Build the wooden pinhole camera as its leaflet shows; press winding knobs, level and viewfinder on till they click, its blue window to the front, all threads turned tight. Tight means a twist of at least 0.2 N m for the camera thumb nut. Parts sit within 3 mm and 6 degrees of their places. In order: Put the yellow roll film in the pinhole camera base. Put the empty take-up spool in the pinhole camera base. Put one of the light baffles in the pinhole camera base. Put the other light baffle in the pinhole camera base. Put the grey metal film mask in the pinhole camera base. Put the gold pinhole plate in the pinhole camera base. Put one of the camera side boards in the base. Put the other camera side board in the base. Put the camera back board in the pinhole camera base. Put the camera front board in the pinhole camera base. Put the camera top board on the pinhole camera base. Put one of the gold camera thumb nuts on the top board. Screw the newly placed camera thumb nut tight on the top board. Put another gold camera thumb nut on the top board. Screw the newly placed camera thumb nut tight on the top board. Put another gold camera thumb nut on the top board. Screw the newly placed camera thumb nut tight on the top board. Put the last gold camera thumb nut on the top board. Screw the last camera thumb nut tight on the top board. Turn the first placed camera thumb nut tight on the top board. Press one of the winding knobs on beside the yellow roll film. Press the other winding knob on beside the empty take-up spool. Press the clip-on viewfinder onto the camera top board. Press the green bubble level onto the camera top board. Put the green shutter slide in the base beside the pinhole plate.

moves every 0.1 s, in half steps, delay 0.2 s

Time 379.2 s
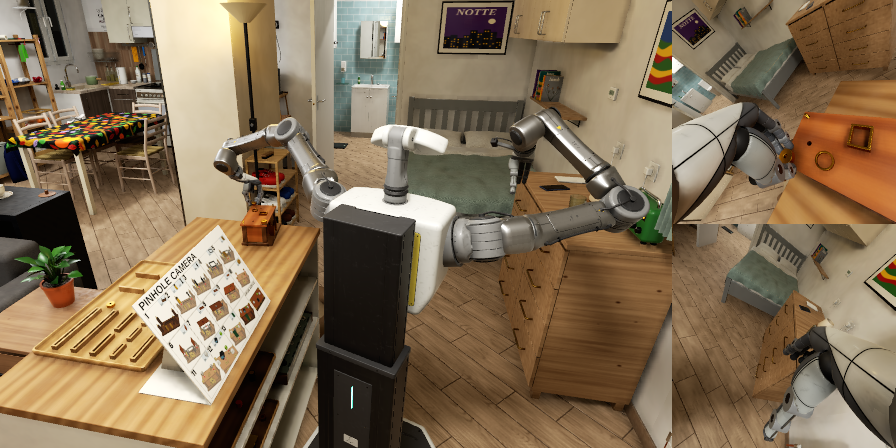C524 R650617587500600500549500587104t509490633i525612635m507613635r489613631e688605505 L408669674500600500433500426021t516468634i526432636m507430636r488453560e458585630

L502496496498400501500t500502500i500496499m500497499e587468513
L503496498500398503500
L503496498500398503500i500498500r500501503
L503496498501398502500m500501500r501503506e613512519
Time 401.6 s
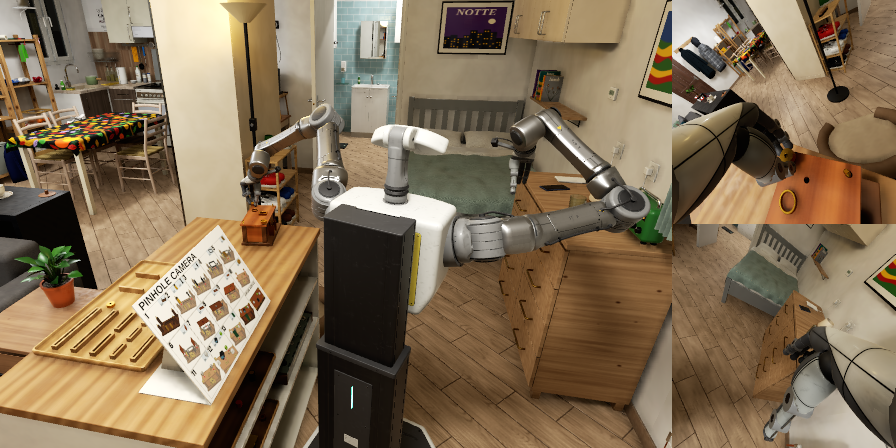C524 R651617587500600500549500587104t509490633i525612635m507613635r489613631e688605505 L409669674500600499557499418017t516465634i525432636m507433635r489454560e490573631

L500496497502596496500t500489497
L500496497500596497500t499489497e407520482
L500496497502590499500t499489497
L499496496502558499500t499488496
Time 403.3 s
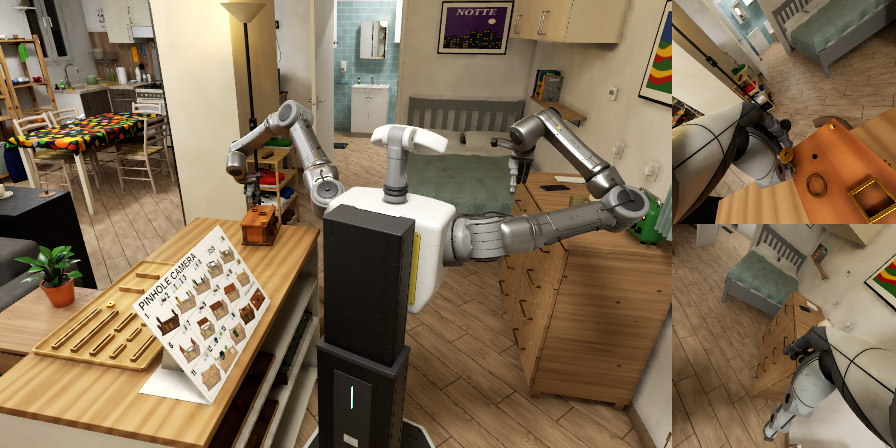C524 R650617587500600500549500587104t509490633i525612635m507613635r489613631e688605505 L408669674501600500496500400023t516468634i526429636m507430635r489454560e464567623

L504498499498406501500m500501500r500500501
L503498500500414503500t500501500m500501500r500502505
L503500500500422503500i500501500m500500501r500501506
L503498500500426503500t500501501r500501506
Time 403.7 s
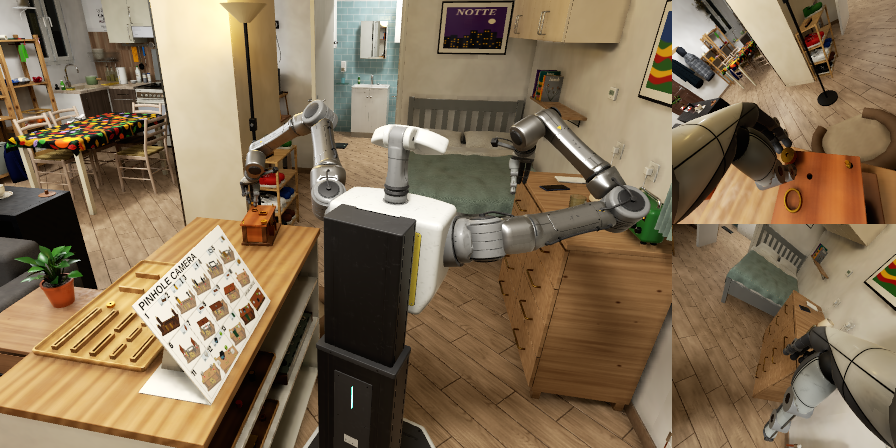C524 R651617587500600500549500587104t509490633i525612635m507613635r489613631e688604505 L408669674502600500561499421026t515470634i526427636m507428635r489454560e487571630

L500500500498426501500m500499500r500501506
L500500500498420501500e564650521
L500502500498412501500
L500502500498404501500r500500501
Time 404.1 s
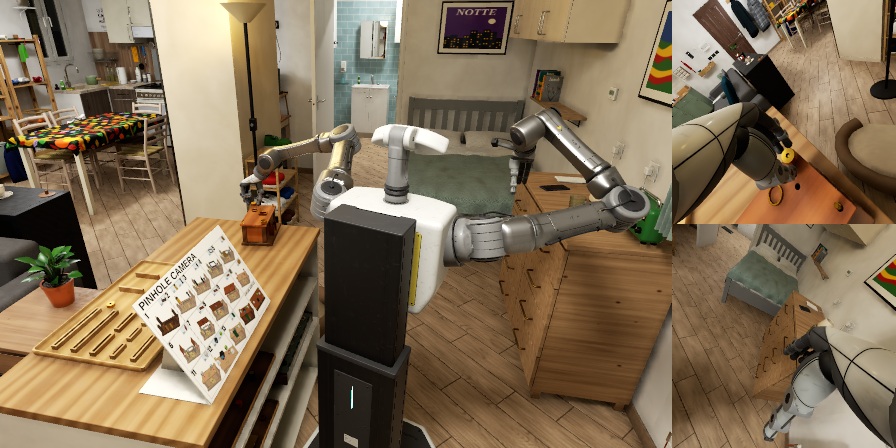C524 R651617587500600500549500587104t509490633i525612635m507613635r489613631e688604505 L409668674501600501593499463027t515471634i525428636m507428636r489456568e508595638

L500502500497400500500e466588511
L499500498497398500500
L496498498497398500500e415530508
L496498498497398500500
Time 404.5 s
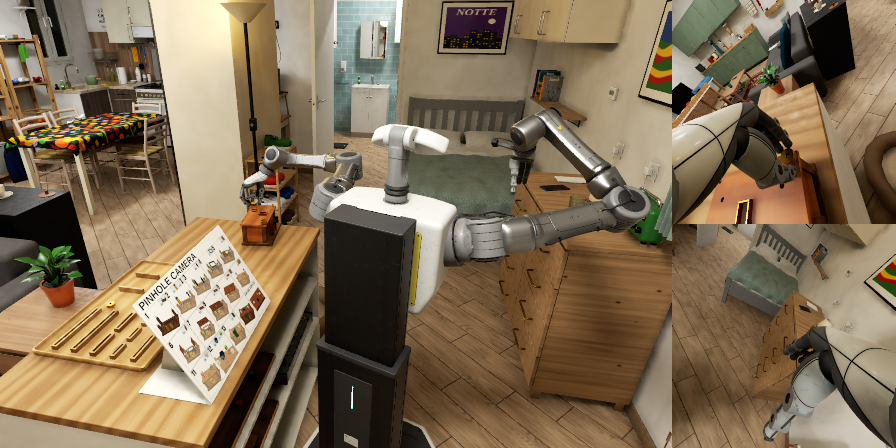C524 R651617587500600500549500587104t509490633i525612635m507613635r489613631e688605505 L409669675501600501596499527027t515471635i526428636m507427635r489456571e510618640

L496498498499404498500
L499500496499438498500
L499496496499474498500
hold
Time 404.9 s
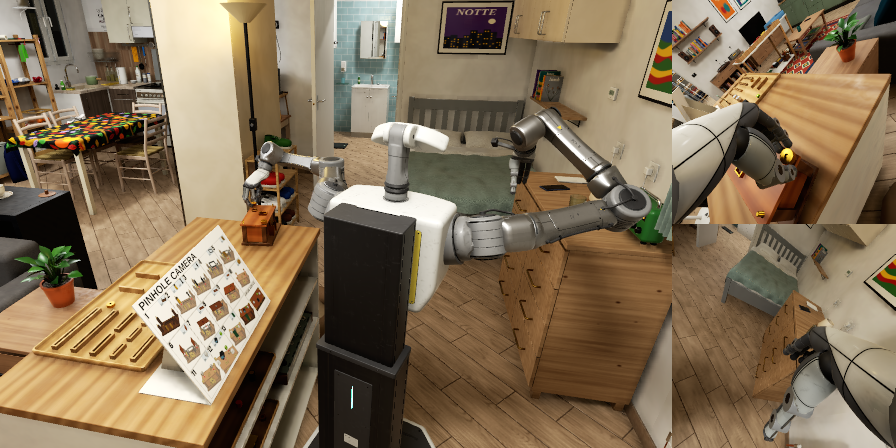C524 R651617587500600500549500587104t509490633i525612635m507613635r489613631e688604504 L409669675500600500555500583027t515471635i526428636m507427635r489456571e491622642

hold
hold
hold
hold
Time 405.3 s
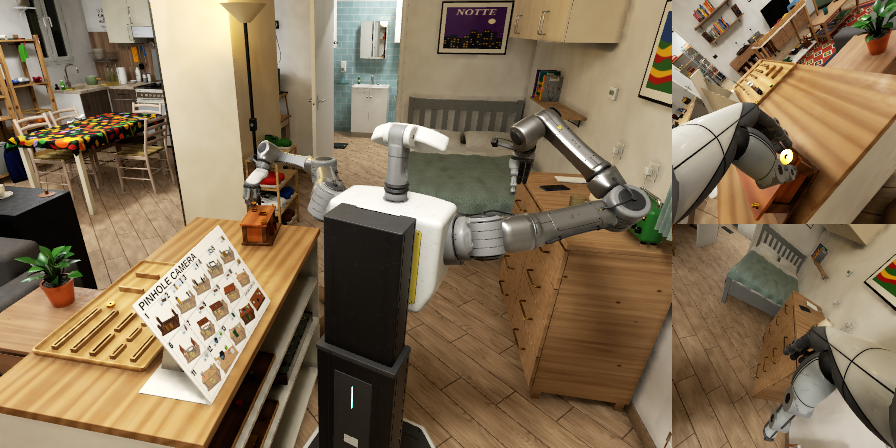C524 R651617587500600500549500587104t509490633i525612635m507613635r489613631e688604504 L409669675500600500545500589027t515471635i526428636m507427635r489456571e487622642

L500500497
hold
hold
hold
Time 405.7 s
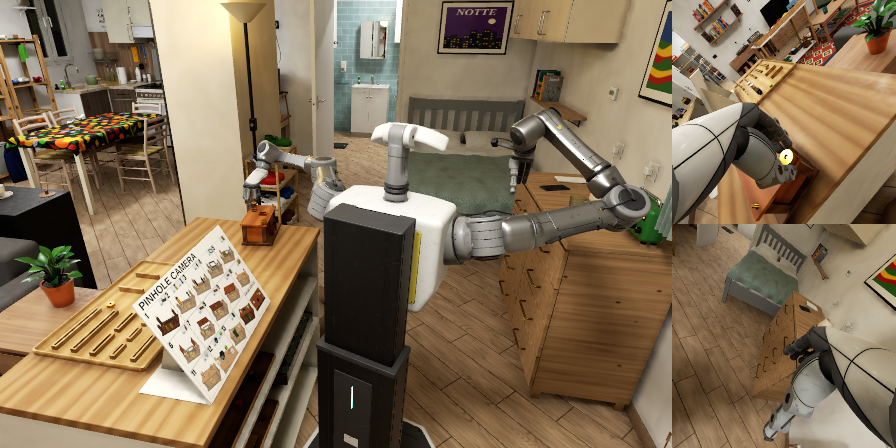C524 R651617587500600500549500587104t509490633i525612635m507613635r489613631e688604504 L408669675501600500545500589027t515471635i526428636m507427635r489456571e487622642

L502498499500502500500t501496500i500504500m500503500
L502498499500506500500t501494500i500506500m500507500
L502496499501510502500t501494500i500506500m500510500
L500496497501514502500t501495500i500501500m500505500
L502496499500526500500t500496499i500503499m500501499
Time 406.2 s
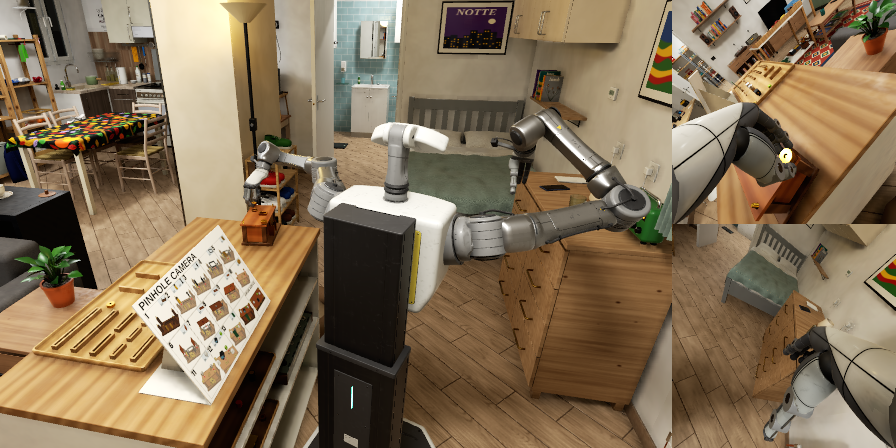C524 R651617587500600500549500587104t509490633i525612635m507613635r489613631e688604504 L408669675501600500548500588019t516467635i526432636m507432636r489456571e487622642

L502498499500540500500t501491497i499505498m500502497r500500498
L502498499502564499500t501488496i499507498m500505497r500500497e573506496
L502498496503586500500t501488496m500506497r500500497
L502496496501598502500t501488496i499507498r500500497e589488491
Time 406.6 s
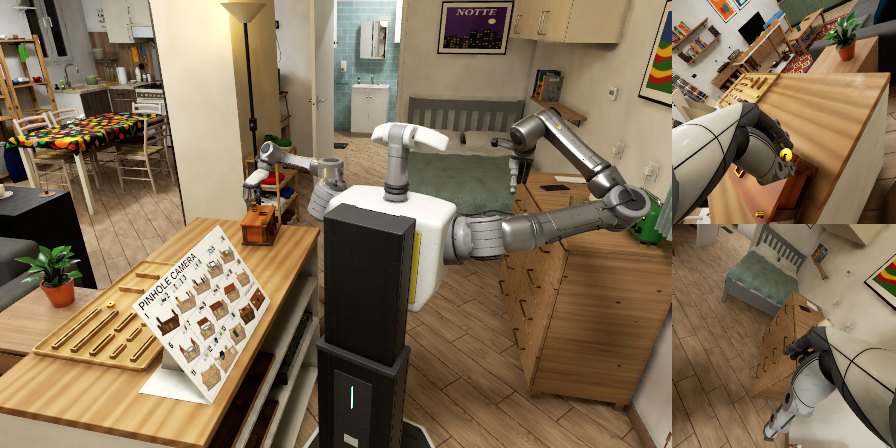C524 R651617587500600500549500587104t509490633i525612635m507613635r489613631e688604504 L409669675501600500566499575017t516465634i526433635m506432635r489456570e493624642

L502496496501600504500t501489497r500500497
L500496497500600503500t501489497m500506498r500500497e556440493
L499496496501598502500t501489497r500499497
L499496496501590502500t501488497r500499497
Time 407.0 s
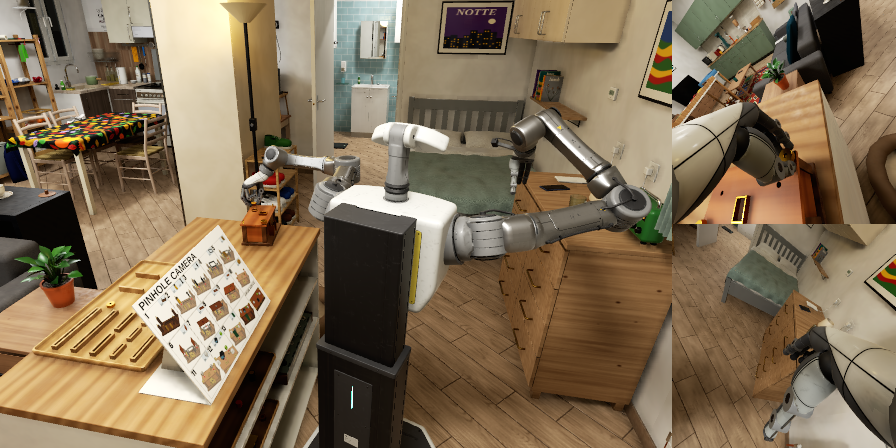C524 R651617587500600500549500587104t509490633i525612635m507613635r489613631e688604504 L409670675501600500599499517016t516465634i526433635m506433635r489456566e509621640

L499496496501584502500t501488496r500499497e468374488
L499496496501578502500t501488496
L499496496503578500500t501488496r500499498
L499496496502582499500t501488497
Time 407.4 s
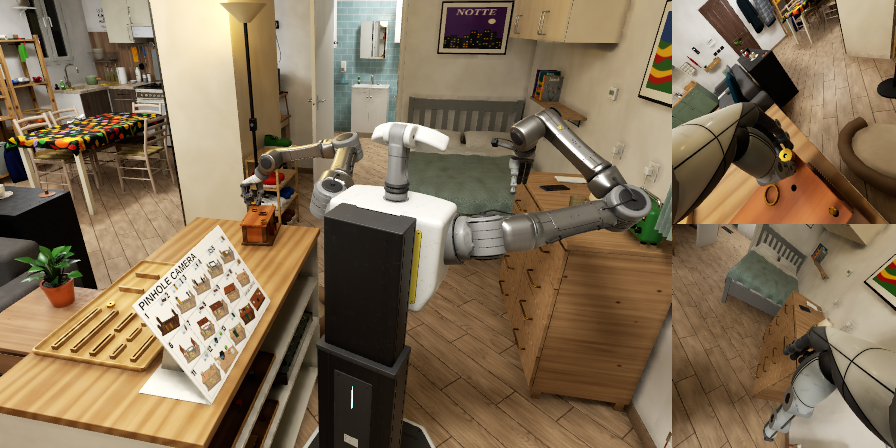C524 R651617587500600500549500587104t509490633i525612635m507613635r489613631e688604504 L409670675501600500589499455016t516465634i526434635m506433635r489455562e510599639

L499496496502588499500t500488497r500499499
L498496497500594500500t500488497
L498496497502598499500t500488497e392474478
L498496497502600499500t500488496
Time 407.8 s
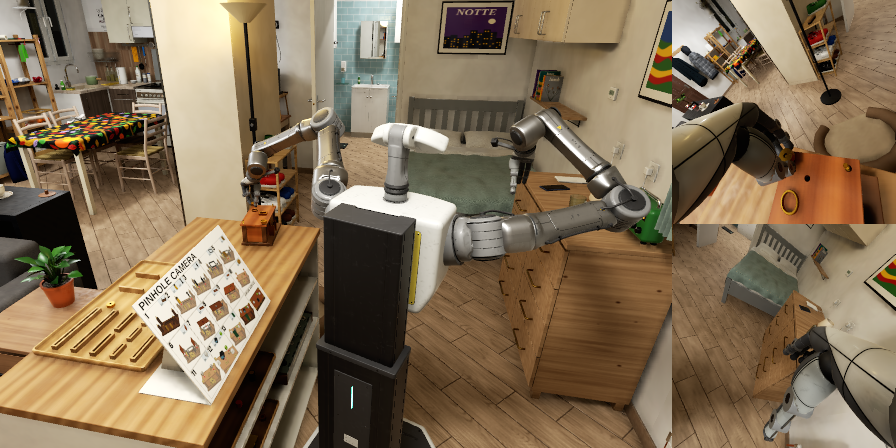C524 R651617587500600500549500587104t509490633i525612635m507613635r489613631e688604504 L409670675500600500550500413016t516465634i526433635m506433635r489454560e491576633

L498496497500602497500t500488496e399508481
L498496497500602497500t500488496
L498496497500596497500t500488496
L498496497502562499500t500488496
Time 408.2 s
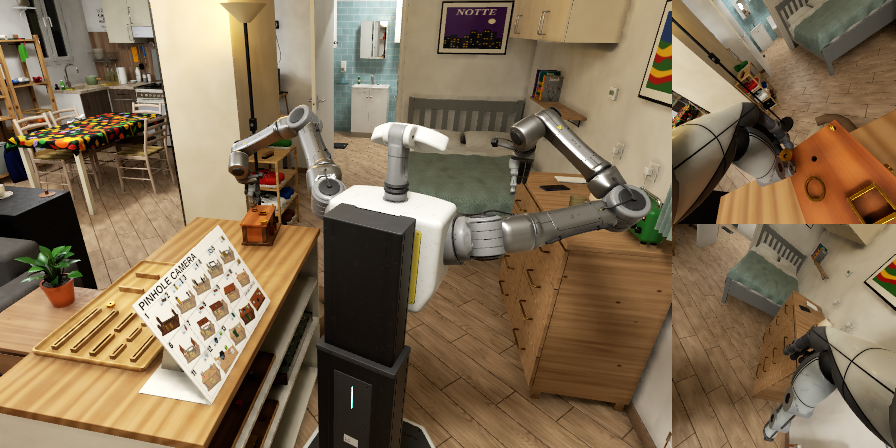C524 R651617587500600500549500587104t509490633i525612635m507613635r489613631e688604504 L409670675500600500482500402016t516465634i526434635m506433635r489454560e470574629

Lt500488497
Lt500488497
Lt500488497
Lt500492498i499504499m500503499
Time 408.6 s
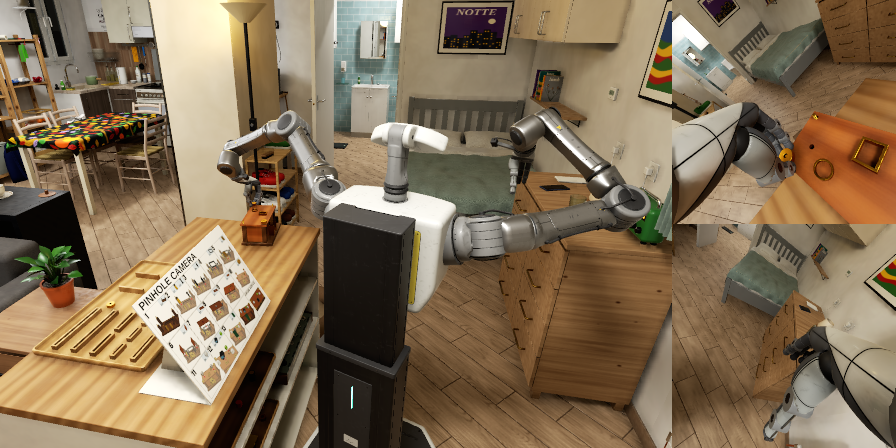C524 R651617587500600500549500587104t509490633i525612635m507613635r489613631e688604504 L408670675500600501449501414016t516465634i526434635m506433635r489454560e460579628

Lt500492498
L500494497t500492498
L502492496500502500500t500492498
Lt500492497m500504498
Lt500490497i498505498m500505498
Lt500489497i498506498
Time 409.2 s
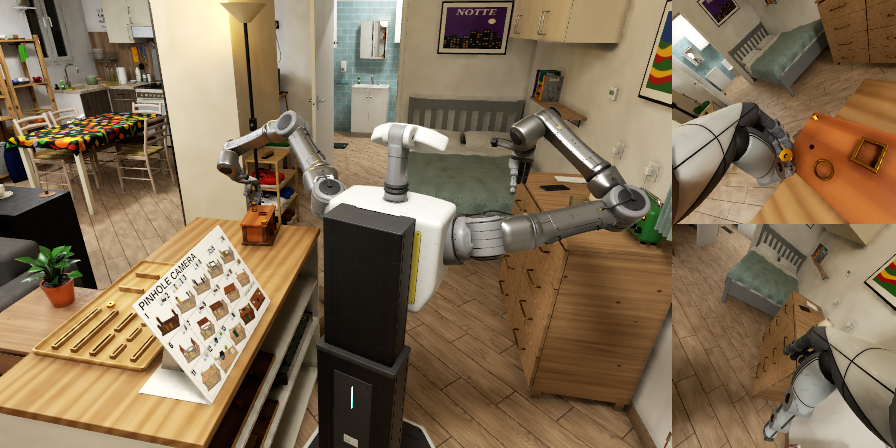C524 R650617587500600500549500587104t509490633i525612635m507613635r489613631e688604504 L408669675500600500448501415017t516466634i526433636m506433635r489454560e459579628

Lt500488497i499507498m500506498
L500494497500498500500t500494499i500503499m500503499
L500494497500496500500t500501500i501500500m500500499
L499494496500492500500i500499500m500499500
L499494496500484500500
L500496497500460500500t500501500i499499500m500499500e527482503
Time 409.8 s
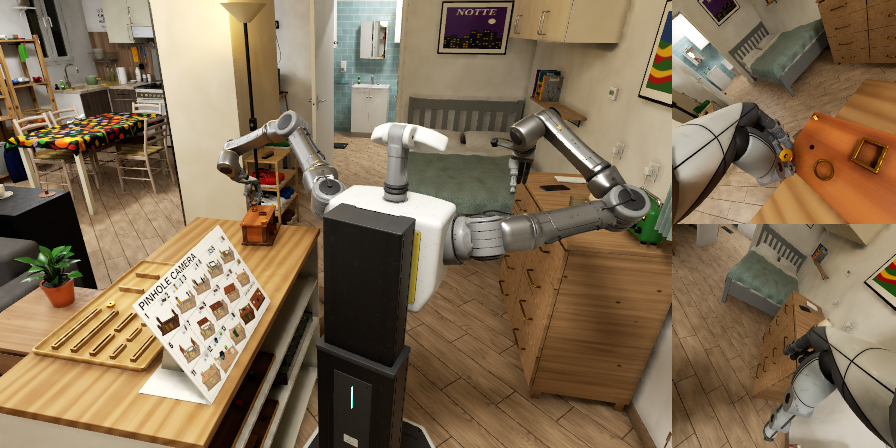C524 R650617587500600500549500587104t509490633i525612635m507613635r489613631e688604504 L408669675501600500449500414017t516466634i526433636m506432635r489454560e460578628

L500498497500428500500i499499500
L502498496500404500500t499504500i499496500m500497500
L504498495498396501500m500497500e600484518
L505496497498394501500t500502500r500501502
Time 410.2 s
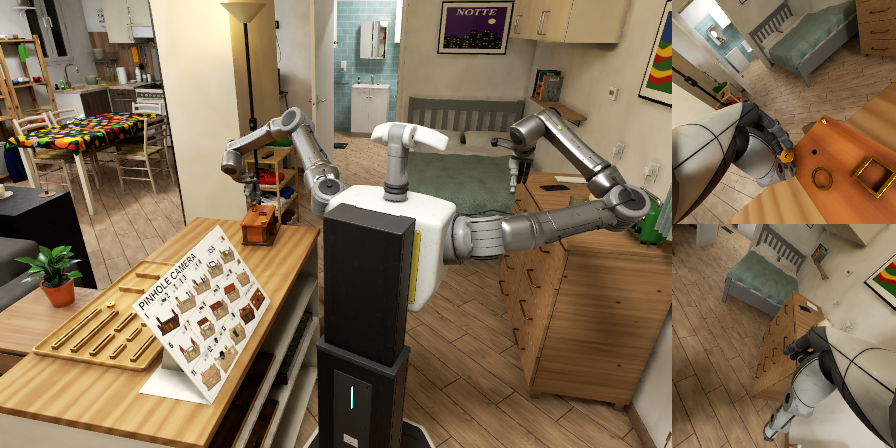C524 R650617587500600500549500587104t509490633i525612635m507613635r489613631e688604504 L408669675501600500475500403021t516468634i526431636m506431635r489454560e465575629

L503496498498394501500r500502505
L502498499500400503500r500501506e623550529
L502500499500410503500r500501506
L502500499500418503500t500501500i500501500r500501506
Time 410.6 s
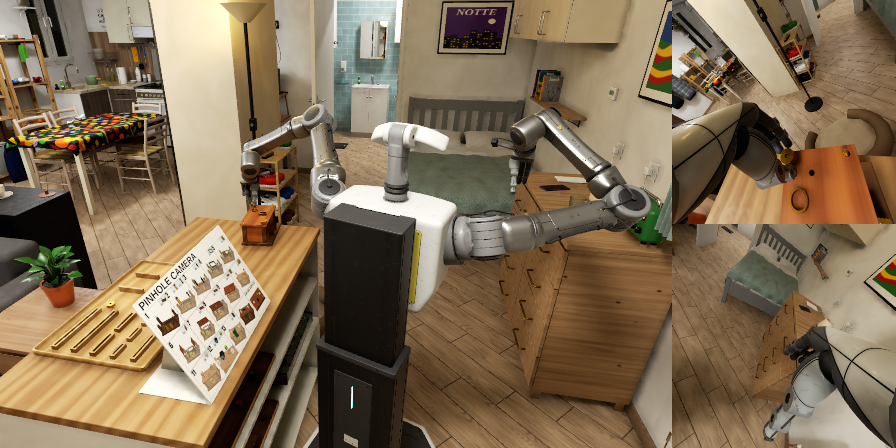C524 R651617587500600500549500587104t509490633i525612635m507613635r489613631e688604504 L408669674502600500547499412027t515471634i525427636m506428635r489455563e486575633

L500500500500422503500
L500500500498420501500
L500500500498416501500r500500501
L502502499498408501500e523634508
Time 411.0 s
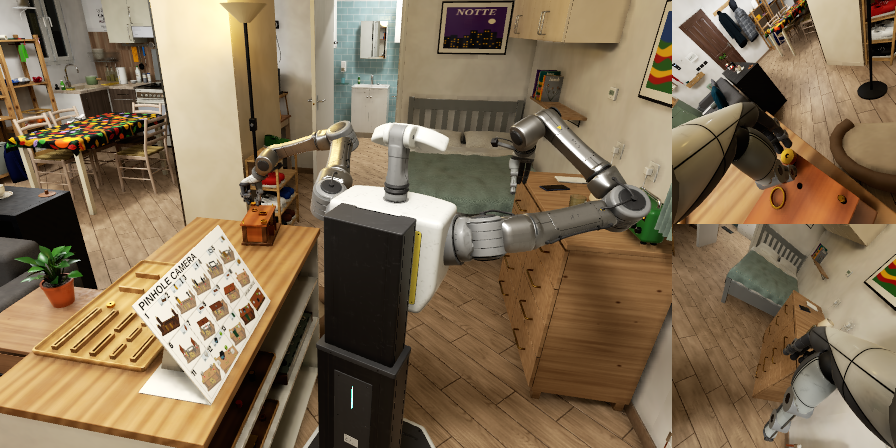C524 R651617587500600500549500587104t509490633i525612635m507613635r489613631e688604504 L409669675501600501588499453027t515471634i525428636m506428635r489456570e506592638

L499502498497400500500
L498502497497396500500e451578510
L496502498497394500500
L496500498497394500500e403516511
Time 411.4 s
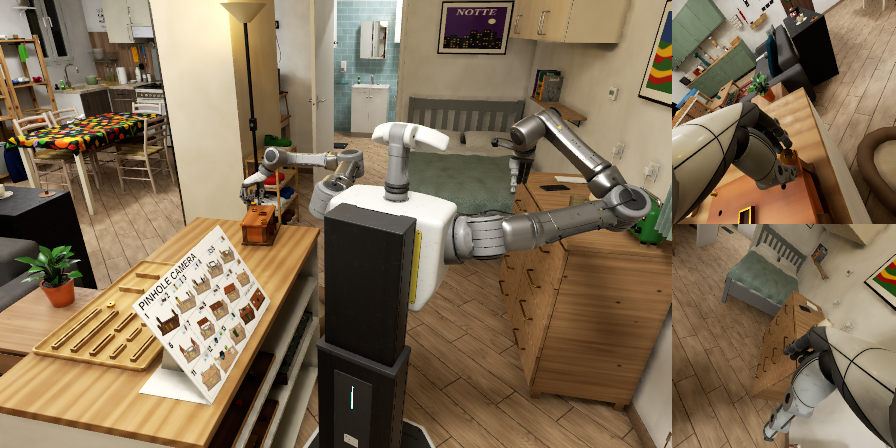C524 R651617587500600500549500587104t509490633i525612635m507613635r489613631e688603504 L409669675501600502599499515028t515471634i525428636m506428635r489456571e511617640

L496498498497392500500
L497496495497416500500
L498494494497456500500
hold
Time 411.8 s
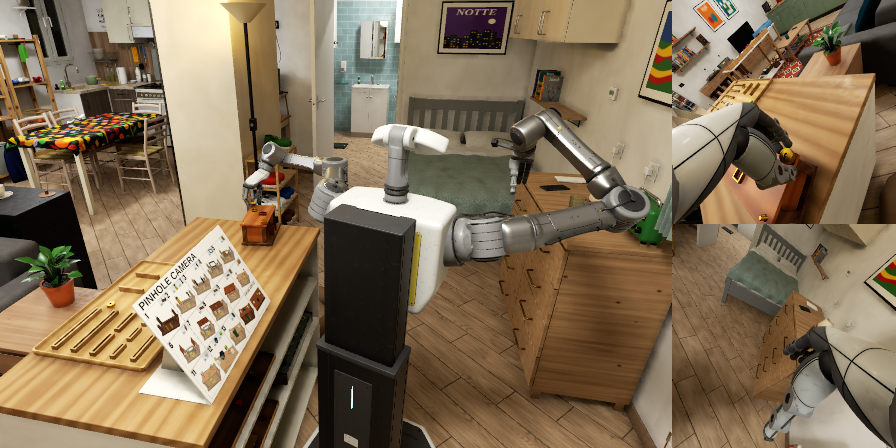C524 R651617587500600500549500587104t509490633i525612635m507613635r489613631e688605505 L409669676500600501562499578028t515471634i525428636m506428635r489456571e494623642

L502496496500498497500
hold
hold
L500500497500502500500t501496500i500505500m500504500
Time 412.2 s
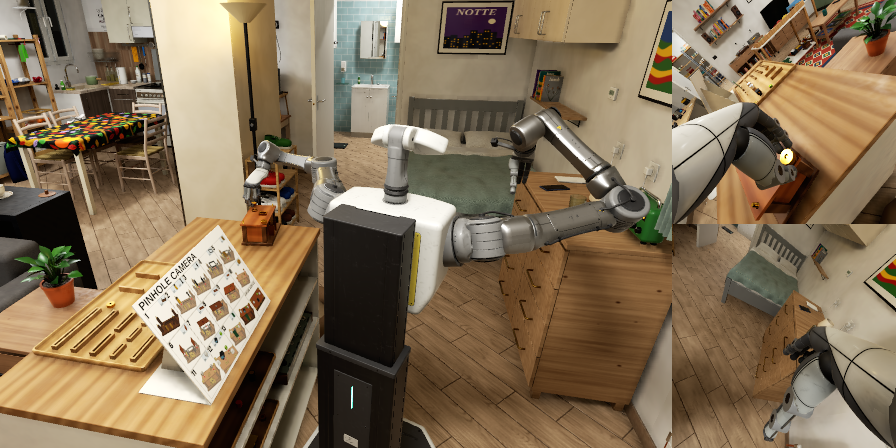C524 R651617587500600500549500587104t509490633i525612635m507613635r489613631e688604505 L408669675500600500546500589028t515471634i525428636m506428635r489456571e487622642

L500500497500504500500t501493500i500506500m500507500
L502498496500510500500t501493500i500506500m500505500
L502498496500514500500i500501499
L502498499500526500500t500497499i500504499m500502499
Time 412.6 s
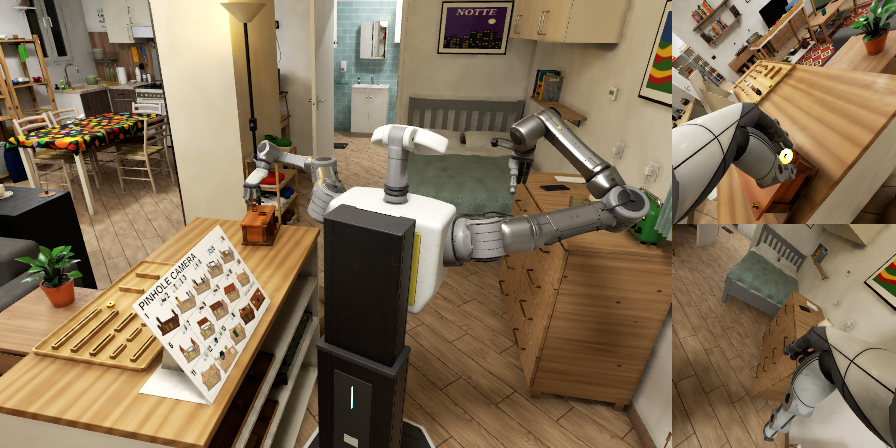C524 R650617587500600500549500587104t509490633i525612635m507613635r489613631e688604505 L408669675500600500547500588021t515468634i526431636m506431636r489456571e487622642

L502498499500540500500t501492497i499506498m500504498r500500498
L502498496503564500500t501488496i499508498m500507497r500500497e577504498
L502498496503584500500t501488496r500500497
L503496498501594502500t501489497r500500497e585490492
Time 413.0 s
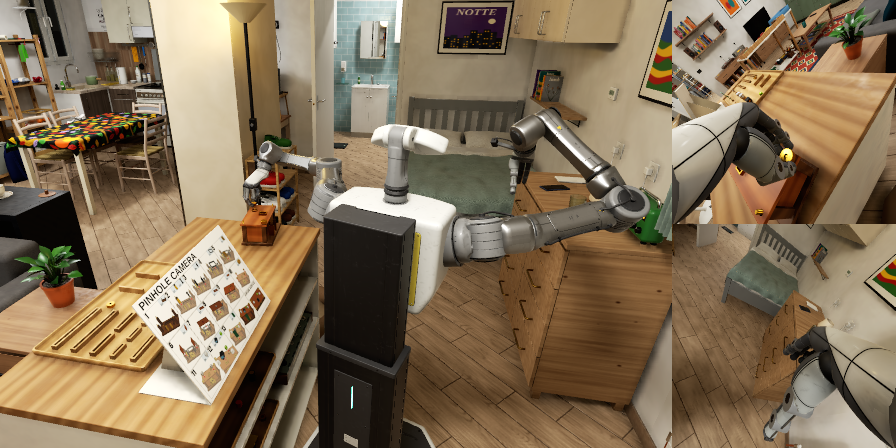C524 R651617587500600500549500587104t509490633i525612635m507613635r489613631e688604505 L408669675501600500562500579017t516466634i526433636m506432636r489456571e493623642

L502496496500596503500t500489497r500500497
Re500502503 L502496496501596502500t500489497r500500497e556446490
L502496496502594503500t500489497r500500497
L501496494502588503500t501489497r500499497e506394491
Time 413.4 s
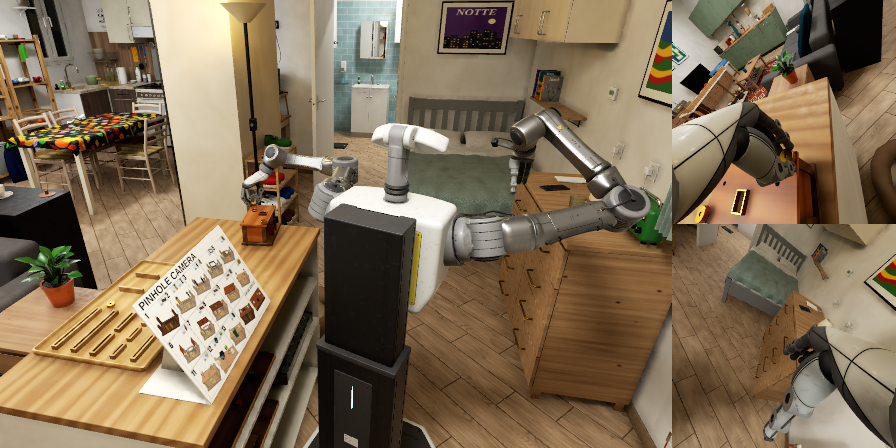C524 R651617587500600500549500587104t509490633i525612635m507613635r489613631e688604505 L409669675502600500596498528016t516465634i526434636m506433635r489456566e509621641

L501496494501582502500t500489497r500499497
L501496494501578502500t500489497
L499496496501574502500t500489497i498507498r500499498
L499496496502576499500t500489497e402380468
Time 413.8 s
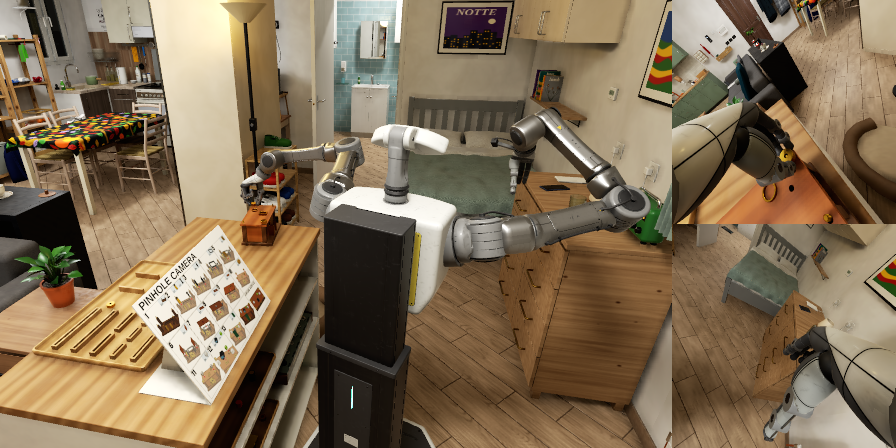C524 R651617587500600500549500587104t509490633i525612635m507613635r489613631e688604505 L409669675501600500594499466016t516465634i526433636m506433635r489455563e510600639

L499496496502580499500t500489497r500499499
L499496496502586499500t500489497r499499499
L499496496502592499500t500490497e388456469
L499496496502596499500t500490497
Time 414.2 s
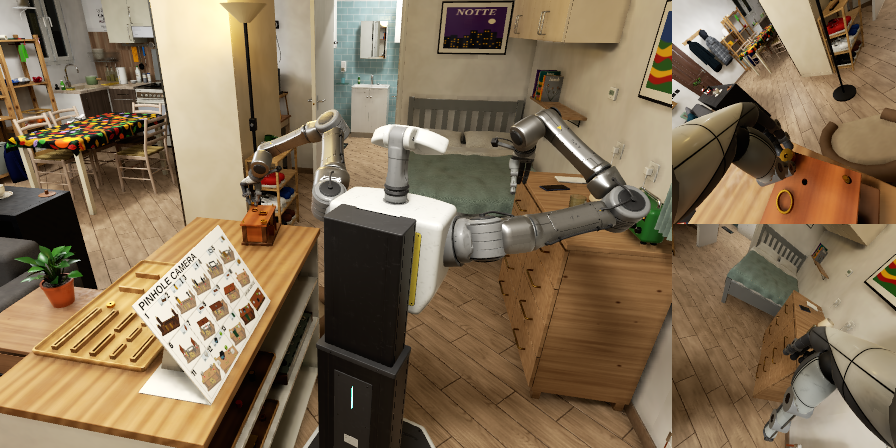C524 R651617587500600500549500587104t509490633i525612635m507613635r489613631e688604505 L409669675500600500563500422016t516465634i526433636m506433635r489454561e492576633

L499496496502596499500t500490497e398498476
L499496496500596497500t500489497
L499496496500590497500t500489497
L499496496500560497500t500489497
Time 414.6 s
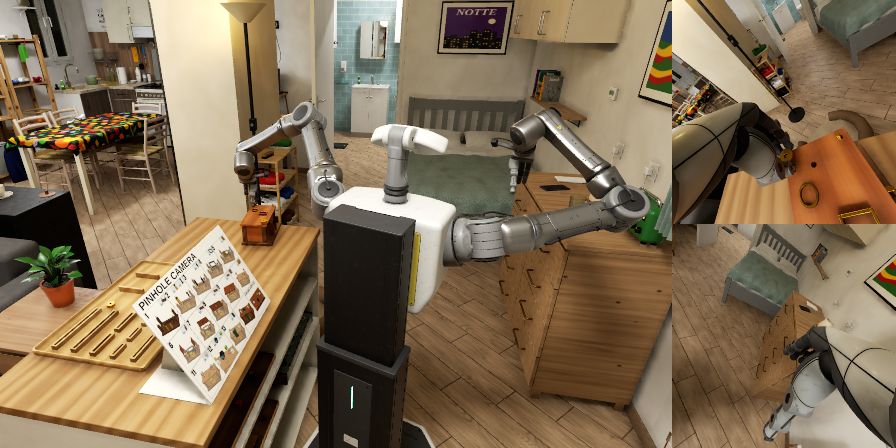C524 R650617587500600500549500587104t509490633i525612635m507613635r489613631e688604504 L409669675499600500503500400016t516465634i526433636m506433635r488454560e471571628

Lt500489497
L501496494502504499500t500489497
Lt500489497
Lt500489497
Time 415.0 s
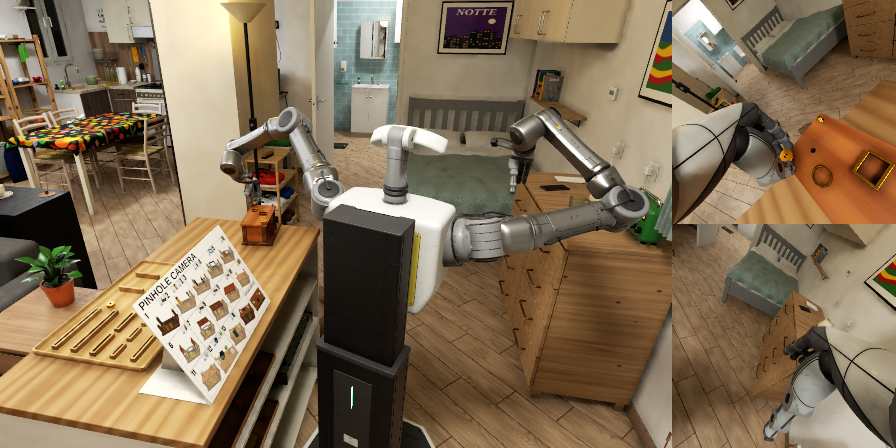C524 R650617587500600500549500587104t509490633i525612635m507613635r489613631e688604505 L408669675500600500461500408016t516465634i526433636m506433635r488454560e461575626

L499496496t500492497i499506498m500505498
L499496496500498500500t500497499i500502499m500502499
L499496496500496500500t500501500i500499500m500499500
L500496497500488500500
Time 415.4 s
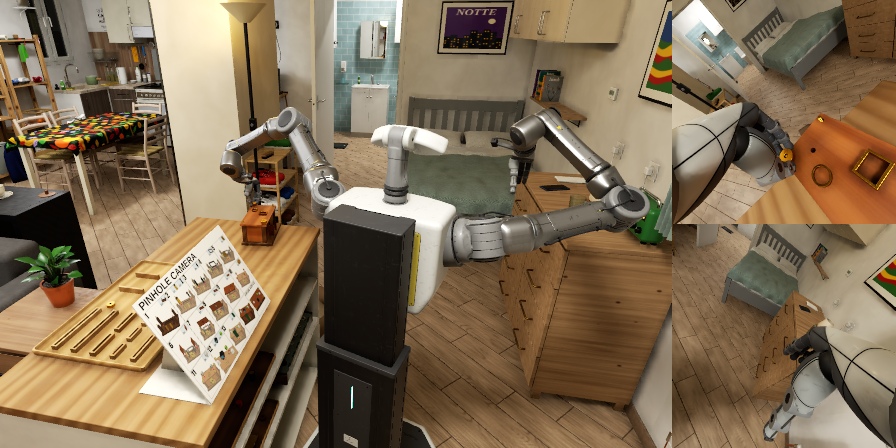C524 R651617587500600500549500587104t509490633i525612635m507613635r489613631e688604505 L408669675500600500461500408016t516465634i526433636m506433635r488454560e461575626

L500496497500474500500t500501500i499500500e517486500
L502496496500446500500t500501500i499499500m500499500
L502496496500418500500t499503500i500497500m500497500
L503496498500402500500t499504500i500496500m500496500e597488520
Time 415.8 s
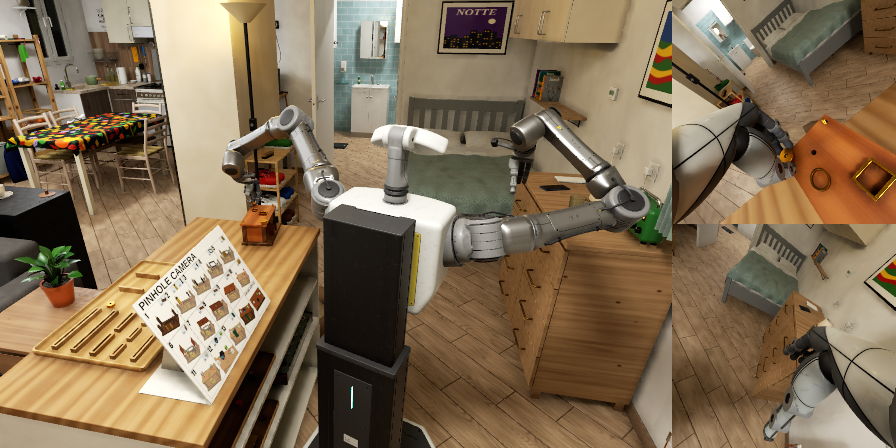C524 R651617587500600500549500587104t509490633i525612635m507613635r489613631e688604505 L408669675501600500473500404020t516467634i526431636m506431636r488454560e462574626

L504496499500400500500
L503496498498402501500m500499500r500502504
L503498498498406501500i500500499r501503507e624552535
L503498500500412503500r501503507
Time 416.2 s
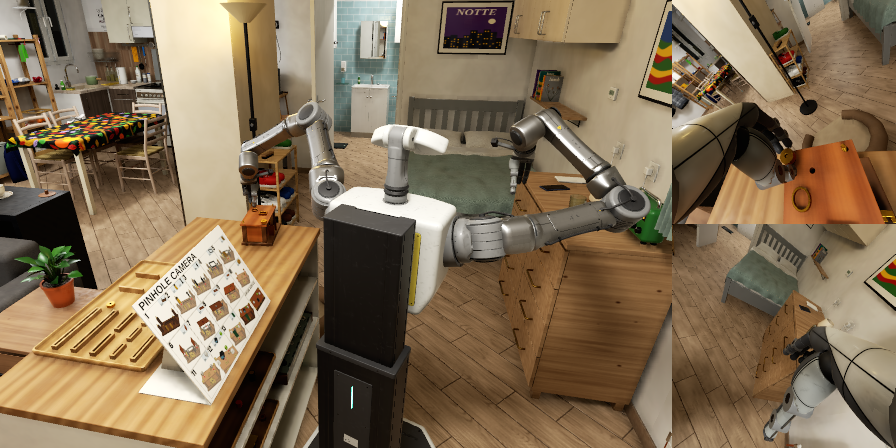C524 R651617587500600500549500587104t509490633i525612635m507613635r489613631e688604505 L409669674502600500539500408028t515471634i526427636m506427636r488454560e478571629

L501498502500420503500i500501500r500501506
L501500502500426503500r500500504
L500500500498426501500r500499503
L502502499498420501500
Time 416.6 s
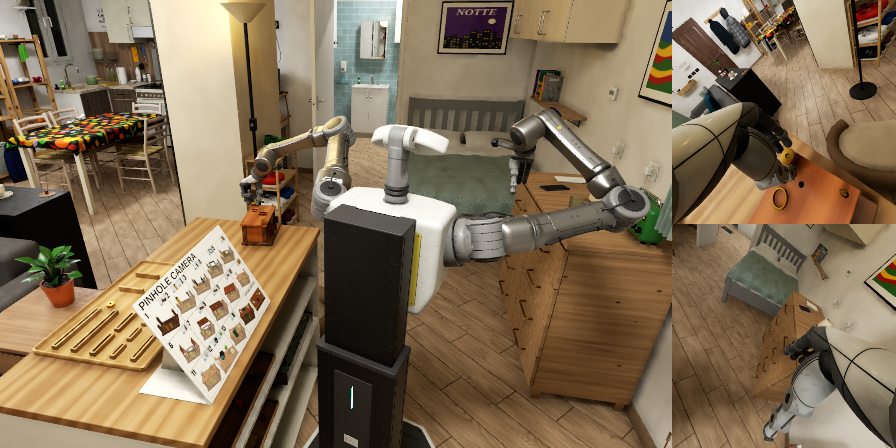C524 R651617587500600500549500587104t509490633i525612635m507613635r489613631e688604505 L409669675501600501585499447027t515471634i526427636m506427636r489457569e501584636

L500502500498412501500r500500501e525634512
L500502500497406500500
L499500498497402500500
L498500497497398500500e438556509
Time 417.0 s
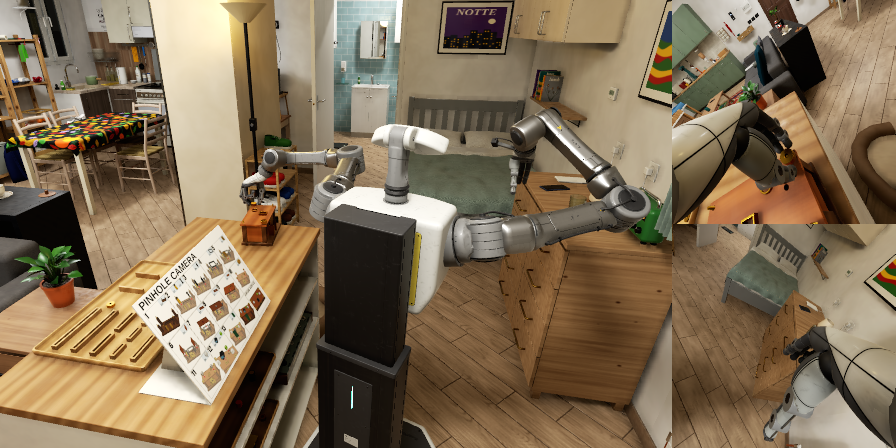C524 R651617587500600500549500587104t509490633i525612635m507613635r489613631e688604505 L409669675501600501600499502027t515471634i526428636m506427636r489456571e513611640

L496500498497398500500
L497500500499398498500e397508506
L498498497499404498500
L498496497499438498500
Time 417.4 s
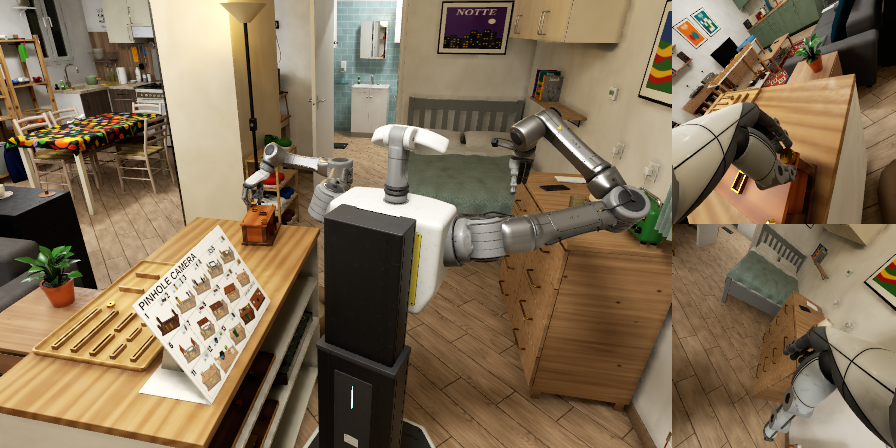C524 R651617587500600500549500587104t509490633i525612635m507613635r489613631e688604504 L409669675500600501575499567027t515471634i526428636m506427636r489457571e502623641

L498496494
hold
hold
hold
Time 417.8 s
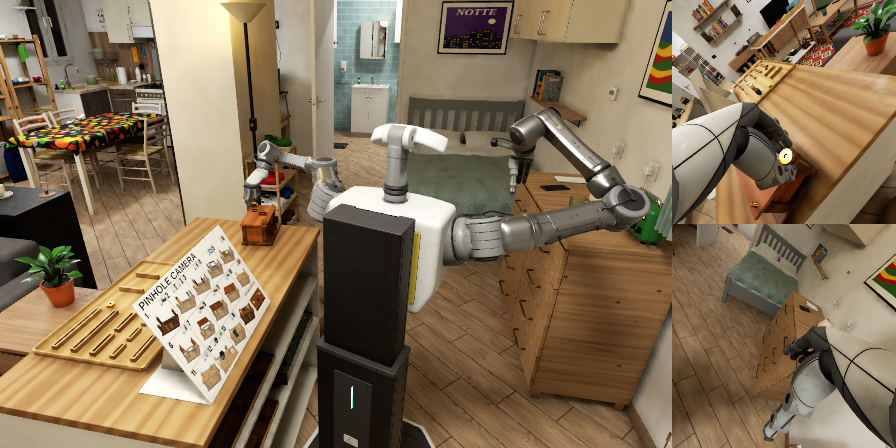C524 R650617587500600500549500587104t509490633i525612635m507613635r489613631e688604504 L408669675500600500546500589027t515471634i526428636m506427636r489457571e487623642

hold
L499500498
hold
L500500497
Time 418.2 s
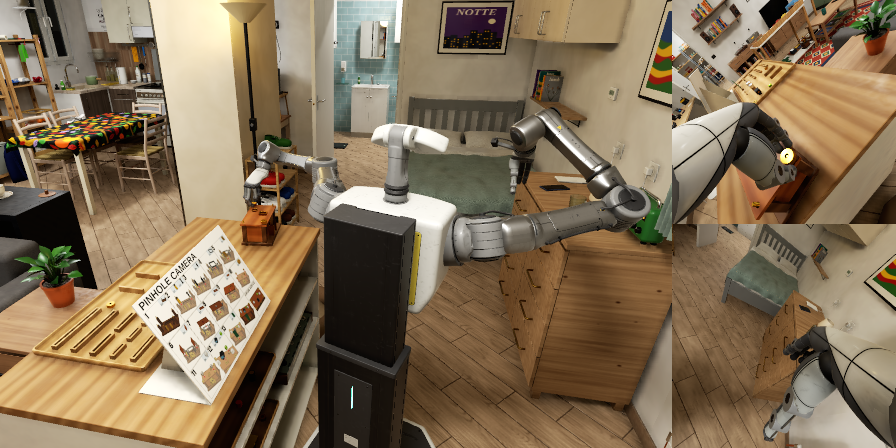C524 R651617587500600500549500587104t509490633i525612635m507613635r489613631e688604504 L409669675500600500546499589027t515471634i526428636m506427636r489457571e487622642

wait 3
L500496497500498500500t500497501i500505500m500504500
Lt501496501i500506500m500506500
Lt501495500i500507500m500506500
L500496497t501494500m500501500
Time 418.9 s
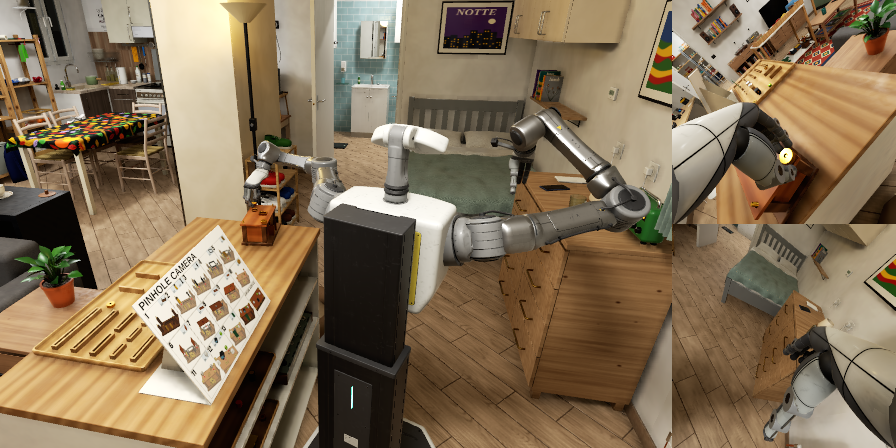C524 R651617587500600500549500587104t509490633i525612635m507613635r489613631e688604504 L409669675500600500546500589026t515470634i526429636m506428636r489457571e487623642

Lt501496499i500501499
Lt501487496i499508497m500508497r500500499
L500498497t502476491i498514495m500514494r500500497
Lt502477491i497514495m500514494r500500497
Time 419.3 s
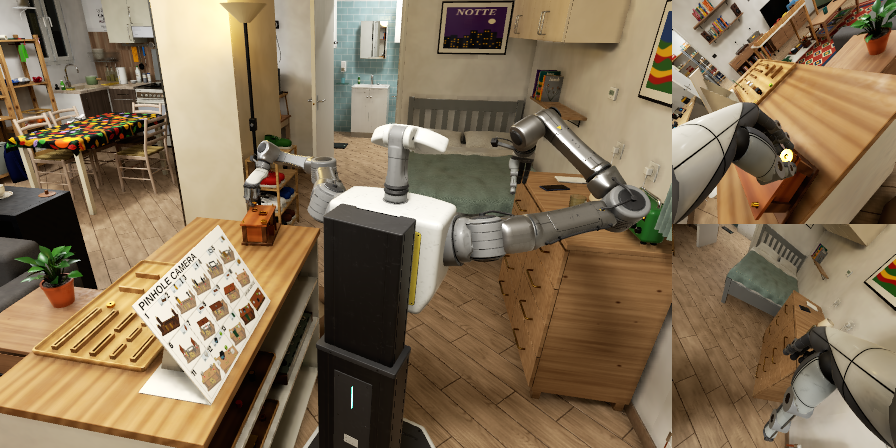C524 R651617587500600500549500587104t509490633i525612635m507613635r489613631e688604504 L408669675500600500545500589018t516466635i526433636m506431636r489457571e486622642

Lt502476491i497514495m500514494r500500497
Lt502476491r500500497
Lt502475491m499514494r500500497
Lt502474490i497514495r500500497
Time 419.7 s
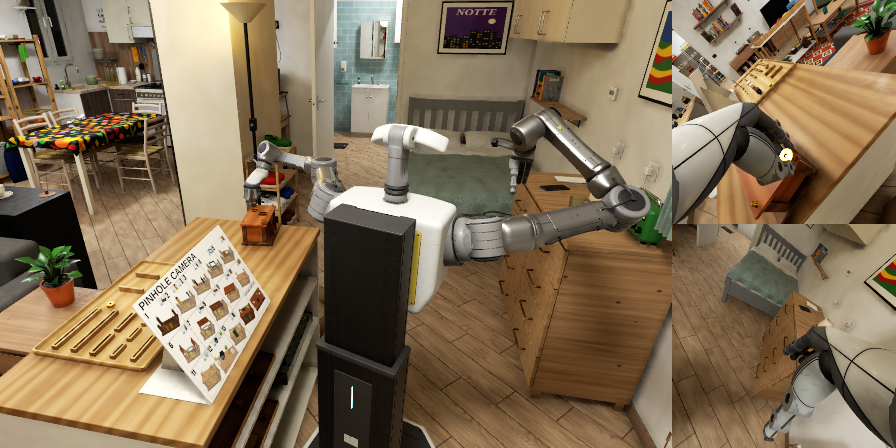C524 R651617587500600500549500587104t509490633i525612635m507613635r489613631e688604504 L409669675500600500545500589015t516464634i526434635m507433636r489457568e486623642

L500498497500502500500t503473490r500499497
L500502497500504500500t503473489i497515495m500514494r500499497
L500504497500512500500t503472489r500499497
L500504497500524500500t503470487i496516494m500515493r500499498e530504501
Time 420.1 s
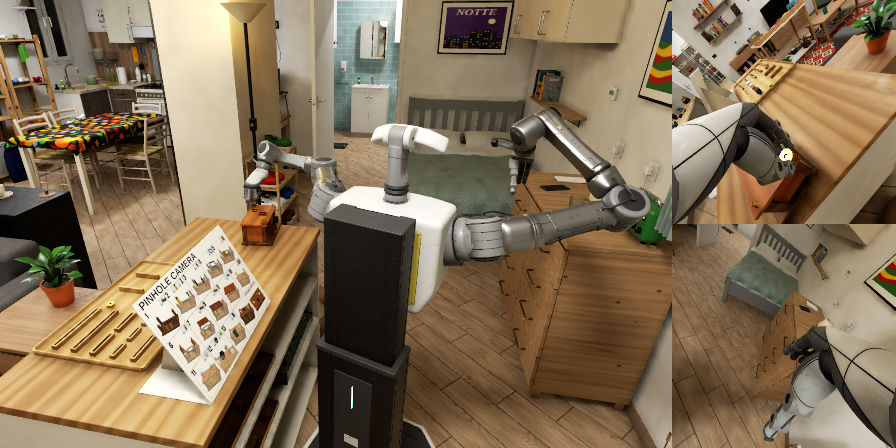C524 R651617587500600500549500587104t509490633i525612635m507613635r489613631e688604504 L408669675500600500546500589014t516464634i526435635m506433635r489456564e487623642

L500502497500536500500t503468486i496517493m499517492
L500502497500540500500t503467485r500498499
L500502497500540500500t503468486
L502502496500540500500t503468486e543504499
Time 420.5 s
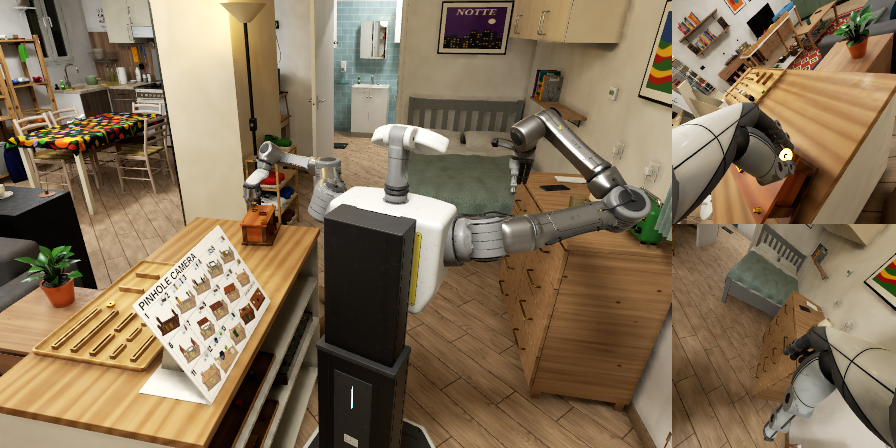C524 R651617587500600500549500587104t509490633i525612635m507613635r489613631e688604504 L409669675500600500559500581014t516464634i526435636m506434635r489455561e492623642

L502502496500540500500t503468486m501516493
L502502496501540502500t503468486
L499502496501538502500t503468486e538500495
Re499506506 L500502497500540500500t503468485
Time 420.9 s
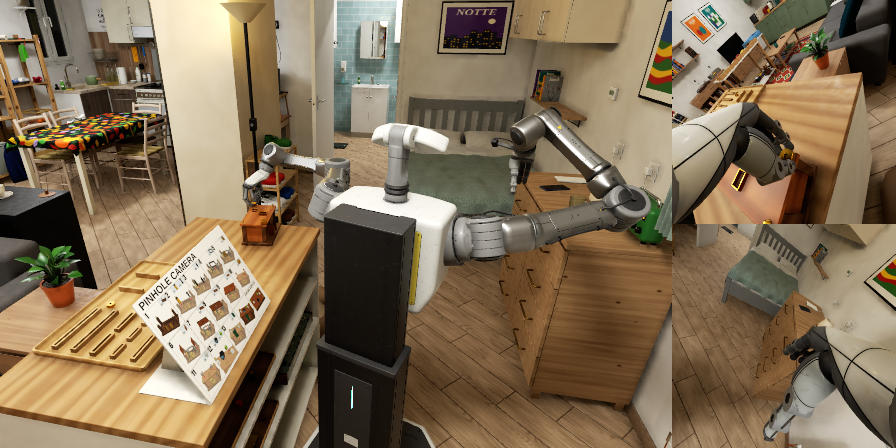C524 R651617587500600500549500587104t509490633i525612635m507613635r489613631e688604504 L409669675501600500579499562013t516464634i526435635m506434635r489453560e501623642

L500502497500540500500t503468485e530488498
L500502497500540500500t503468486
L500502497500538500500t503468486
L500502497500538500500t503468486
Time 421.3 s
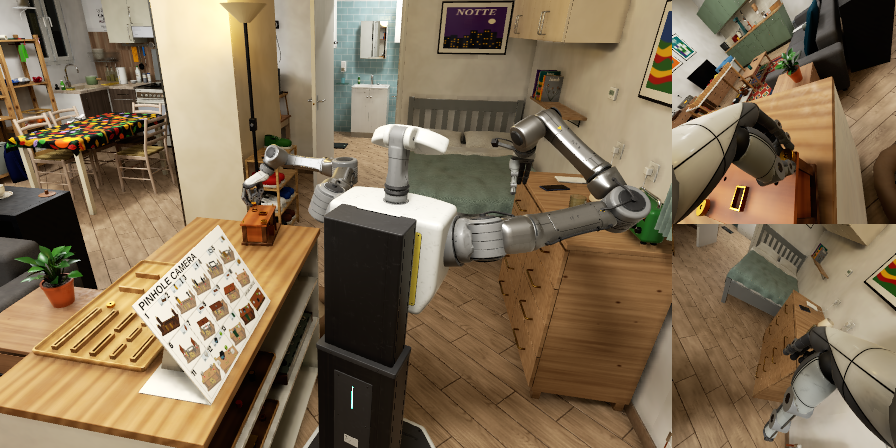C524 R651617587500600500549500587104t509490633i525612635m507613635r489613631e688605505 L409670675501600500593499537014t516464634i527435635m507434635r489453560e508622641

L500502497500540500500t503468486
L500502497500540500500t503468486e515470497
L499502496500540500500t503468486
L499502496500538500500t503468486m499516492
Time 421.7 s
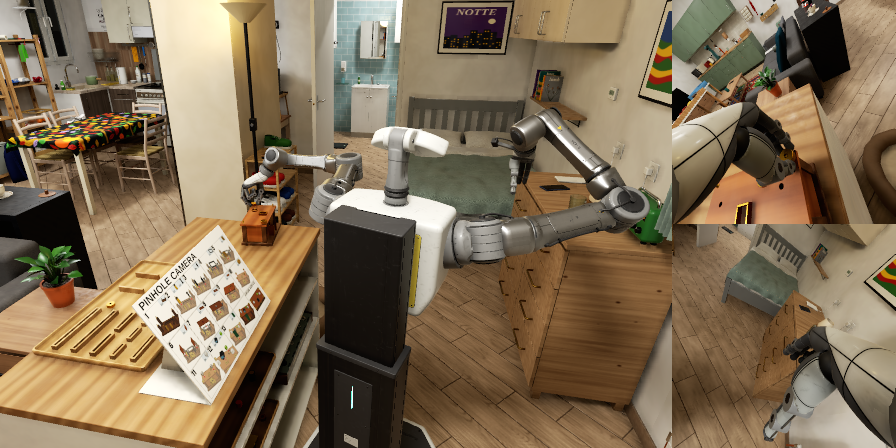C524 R651617587500600500549500587104t509490633i525612635m507613635r489613631e688605505 L409670675501600500599499511014t516464634i527435635m507434635r489453560e512617640

L499502496500538500500t503468486e499450496
L499502496502540499500t503468486
L499502496502540499500t503468486
L499502496500540500500t503468486
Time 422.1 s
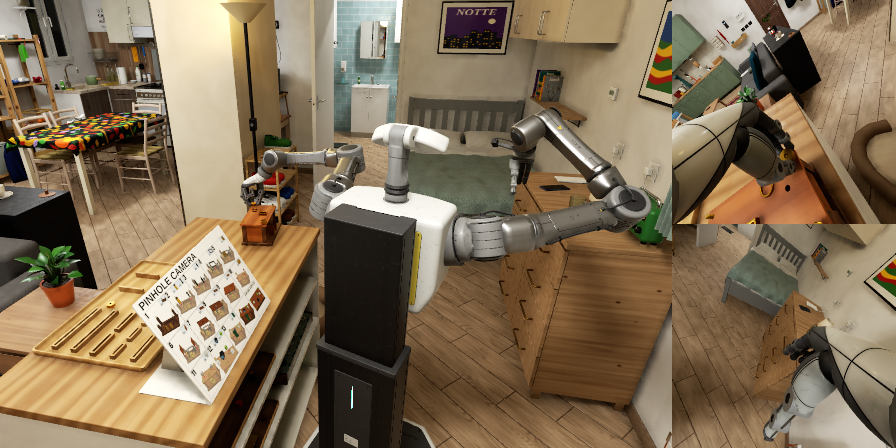C524 R651617587500600500549500587104t509490633i525612635m507613635r489613631e688604504 L409670675500600500599500484014t516464634i527435635m507434635r489453560e512608639

L499502496500540500500t503468486
L499502496500540500500t503468486
L499502496502540499500t503468486
L499502496500540497500t503468486e444430483
